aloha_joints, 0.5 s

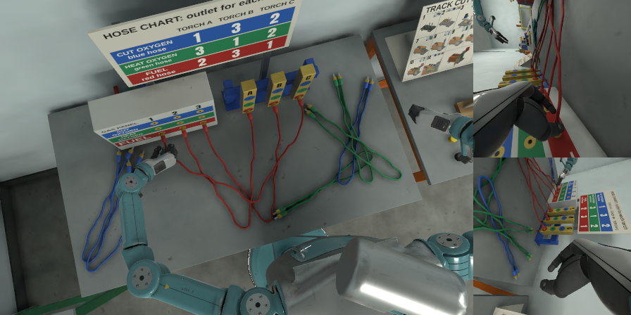R joints 37 105 -35 127 89 -29 -42, 448 -391 253, 57 -30 -76, 46 89 0, 10, tips 15 29 124, 15 65 125, 7 44 74. L joints 61 63 -69 66 139 -47 -141, 587 407 82, 73 -4 -68, 6 100 1, 11, tips 15 -28 124, 15 -66 125, 6 -43 74. Torso joints 349. Base. Camera 268 243 1274, 18 -5 -98, -27 -96 0
[1.059, 1.095, -1.199, 1.145, 2.424, -0.813, -2.459, 0.11, 0.015, -0.028, 0.124, 0.015, -0.066, 0.125, 0.006, -0.043, 0.074, 0.643, 1.827, -0.603, 2.214, 1.548, -0.507, -0.732, 0.11, 0.015, 0.029, 0.124, 0.015, 0.065, 0.125, 0.007, 0.044, 0.074, 0.349, 0.000, 0.000, 0.000]

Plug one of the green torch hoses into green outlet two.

[1.054, 1.139, -1.199, 1.218, 2.418, -0.790, -2.429, 0.10, 0.015, -0.029, 0.124, 0.015, -0.065, 0.125, 0.006, -0.043, 0.074, 0.644, 1.829, -0.604, 2.215, 1.549, -0.505, -0.732, 0.11, 0.015, 0.029, 0.124, 0.015, 0.065, 0.125, 0.006, 0.043, 0.074, 0.349, 0.000, 0.000, 0.000]
